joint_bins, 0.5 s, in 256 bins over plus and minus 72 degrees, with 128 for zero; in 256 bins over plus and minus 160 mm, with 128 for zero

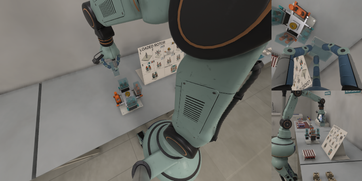R joints -19 9 98 -4 65 16, 432 136 276, 3 -1 -100, 100 7 3, 33, tips 0 -23 144, 23 12 145, -22 11 145. Torso joints 291. Base. Camera 32 182 665, 45 -21 -87, -42 -91 0

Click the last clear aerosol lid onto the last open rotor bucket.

105 106 158 125 120 158 33 128 128 128 128 128 128 128 128 128 128 128 128 128
